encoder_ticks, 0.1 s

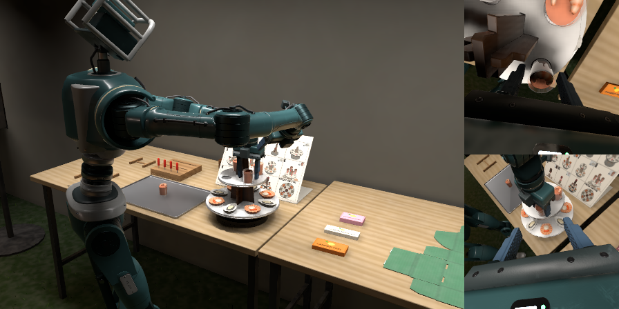R joints 95 55 -99 81 -38 67 104, 521 -200 1110, 0 76 -65, 100 0 0, 75. L joints 73 -3 -81 59 70 -90 98, 513 -56 954, 0 -1 -100, 62 -79 1, 57. Torso joints 481. Base. Camera -198 -1381 1543, 41 85 -32, 90 -44 0
3126,2674,918,2975,1612,2811,3230,75,2881,2019,1132,2719,2849,1030,3165,57,481,0,0,2048

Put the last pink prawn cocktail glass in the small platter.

3126,2674,918,2975,1612,2811,3230,75,2884,2020,1135,2723,2851,1025,3167,57,481,0,0,2048
